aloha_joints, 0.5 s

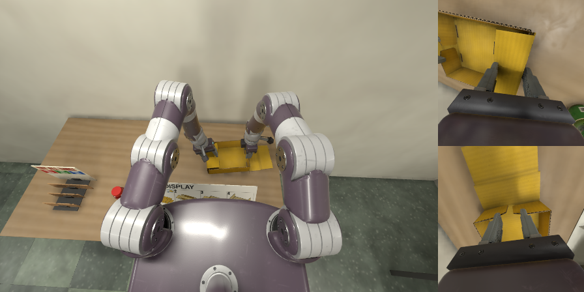R joints -7 56 33 72 -1 19 -87, 471 -136 72, 0 -1 -100, -99 -10 0, 40. L joints -10 77 -11 105 74 16 -57, 448 58 73, 2 -28 -96, -10 95 -28, 53. Torso joints 858. Base. Camera 9 2 918, 51 1 -86, 3 -100 0
[-0.178, 1.339, -0.184, 1.835, 1.292, 0.287, -0.988, 0.57, -0.130, 0.973, 0.577, 1.256, -0.019, 0.331, -1.525, 0.42, 0.858, 0.000, 0.000, 0.000]

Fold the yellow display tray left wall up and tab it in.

[-0.328, 1.379, -0.219, 1.754, 0.086, 0.226, 0.343, 0.57, -0.129, 0.991, 0.577, 1.245, -0.010, 0.331, -1.537, 0.44, 0.858, 0.000, 0.000, 0.000]
